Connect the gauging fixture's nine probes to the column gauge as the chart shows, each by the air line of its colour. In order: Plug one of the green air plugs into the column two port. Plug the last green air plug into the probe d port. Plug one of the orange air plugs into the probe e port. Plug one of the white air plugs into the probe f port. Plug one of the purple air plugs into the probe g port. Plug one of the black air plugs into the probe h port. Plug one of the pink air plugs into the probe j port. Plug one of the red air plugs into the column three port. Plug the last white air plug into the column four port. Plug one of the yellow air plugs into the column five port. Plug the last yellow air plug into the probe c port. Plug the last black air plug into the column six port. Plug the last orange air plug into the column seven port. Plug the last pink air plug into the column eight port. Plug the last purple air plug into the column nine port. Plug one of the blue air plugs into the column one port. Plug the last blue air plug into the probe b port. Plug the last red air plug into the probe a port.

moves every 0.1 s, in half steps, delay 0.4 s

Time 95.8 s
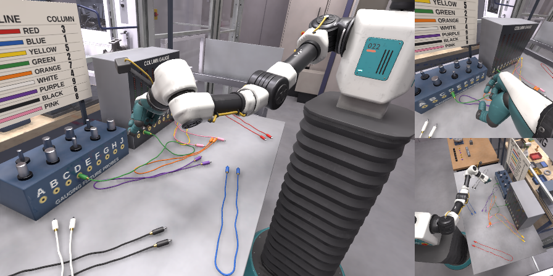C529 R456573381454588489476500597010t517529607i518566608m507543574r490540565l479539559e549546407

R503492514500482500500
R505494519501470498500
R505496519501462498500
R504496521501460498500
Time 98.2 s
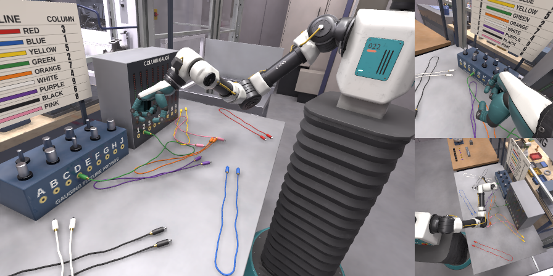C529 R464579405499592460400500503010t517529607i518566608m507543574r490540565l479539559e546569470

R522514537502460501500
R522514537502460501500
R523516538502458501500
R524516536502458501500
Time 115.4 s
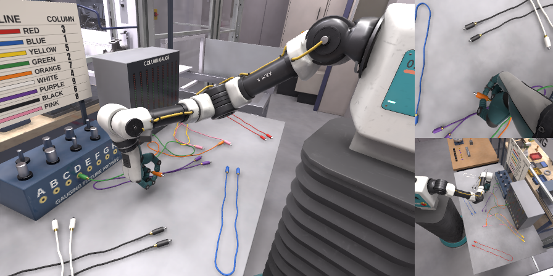C529 R471614389557562555472577443002t518534606i519557608m506545563r490542556l478542551e518561417

R486496498514536514500
R486496498514536514500
R487496499514538514500
R486496498513538516500
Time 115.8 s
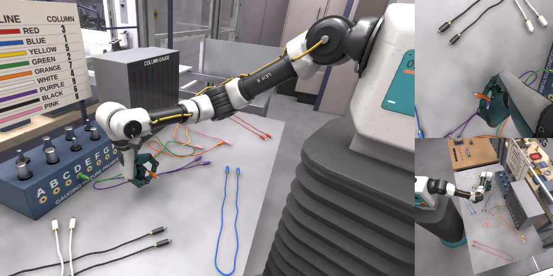C529 R469613388564561546453579461002t518534606i519557608m506545563r490542556l478542551e518562416

R486496498513536516500
R486496498513536516500
R487496499513536516500
R487496499511538515500
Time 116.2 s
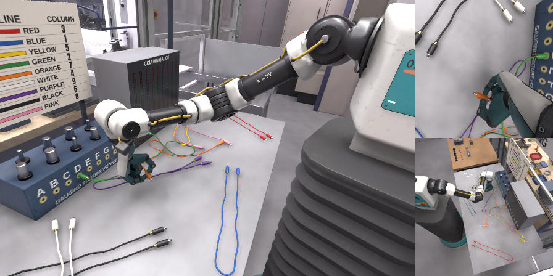C529 R465613388569564535438576482002t518534606i519557608m506545563r490542556l478542551e517562415

R486496498510536517500
R486498498510536517500
R486498497510536517500
R486498498510538517500
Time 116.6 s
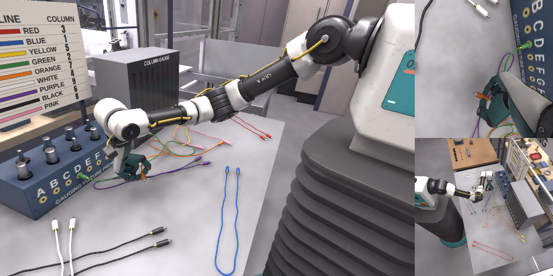C529 R462614387569569523428570505002t518534606i519557608m506545563r490542556l478542551e518562414

R486496498509538519500
R487496499509536519500
R487496499508536518500
R487498499508536518500
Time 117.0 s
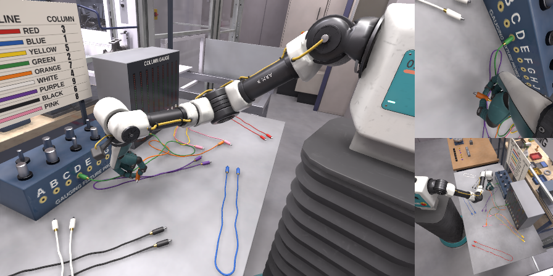C529 R459614386565575511425560528002t518534606i519557608m506545563r490542556l478542551e518563413

R486498498507536520500
R488498497507536520500
R488498497504536521500
R487498499504536521500
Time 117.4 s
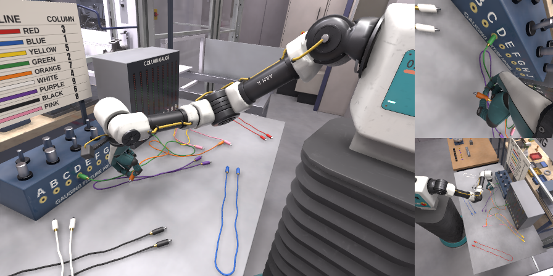C529 R455614386556583500428549550002t518534606i519557608m506545563r490542556l478542551e518564412

R487498499504536521500
R487498499504536521500
R488498497504536521500
R488498497502536520500
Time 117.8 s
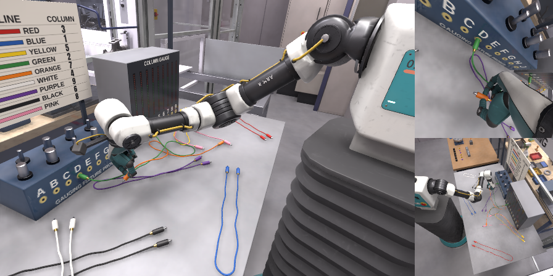C529 R452615385544590491437537569002t518534606i519557608m506545563r490542556l478542551e519565411

R488498497502538520500
R489498500502536522500
R490500498502536522500
R490498498499534523500
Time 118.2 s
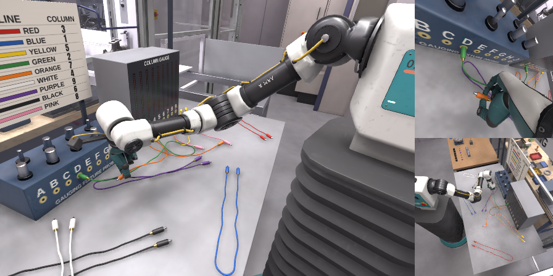C529 R448615385527595485452527583002t518534606i519557608m506545563r490542556l478542551e520567410

R490498498498534525500
R491500501498532527500
R494500500498532525500
R492500499498532525500
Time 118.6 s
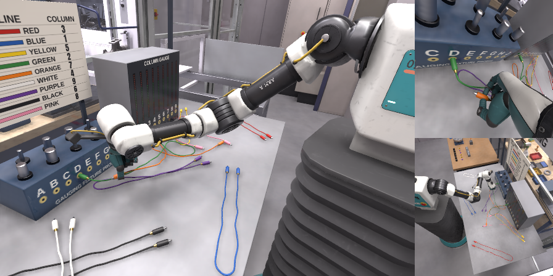C529 R445616385509598482470520593002t518534606i519557608m506545563r490542556l478542551e521569408

R492500499496534524500t502504499r499501500
R492502499497536523500
R491500501498536521500
R489500500497538518500t501505498i501495498
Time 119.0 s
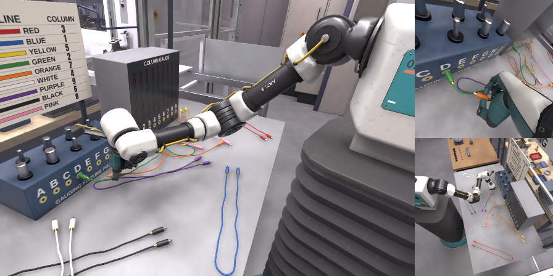C529 R442616385488597481489518598002t518534606i519557608m506545563r490542556l478542551e523571407

R487500499498538516500
R487502501497536512500
R484502502499532508500
R486504503500524506500
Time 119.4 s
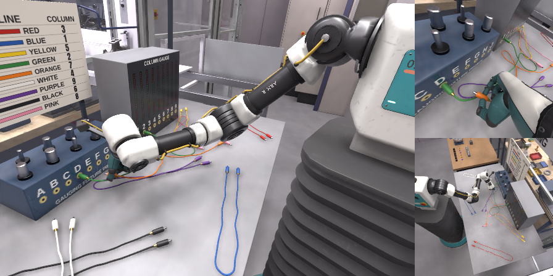C529 R439617385468594484510520598002t519534606i519557608m506545563r490543556l478542551e524573404

hold
R500498500499504502500
hold
hold
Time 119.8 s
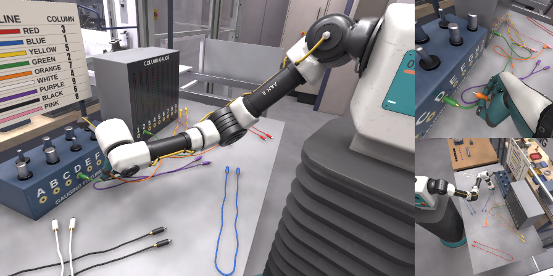C529 R436618386458590492531523592002t519534606i519557608m506545563r490543556l478542551e522573397

hold
hold
R497498501
R492500503500502500500
